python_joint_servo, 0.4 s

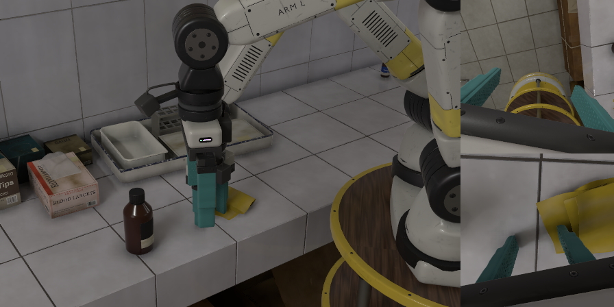R joints -23 42 -9 109 -5 32 50, 557 -18 14, 0 -1 -100, -49 -87 1, 62. L joints 6 9 -14 99 -7 69 2, 500 344 292, 0 0 -100, 35 -94 0, 110. Camera 313 1186 841, 14 -87 -48, -98 -17 2
right.servo_j([-0.407, 0.730, -0.165, 1.901, -0.090, 0.566, 0.874])
right.gripper.move(0.062)
left.servo_j([0.112, 0.154, -0.242, 1.735, -0.121, 1.204, 0.044])
left.gripper.move(0.110)

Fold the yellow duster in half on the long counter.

right.servo_j([-0.389, 0.718, -0.163, 1.935, -0.092, 0.540, 0.856])
right.gripper.move(0.082)
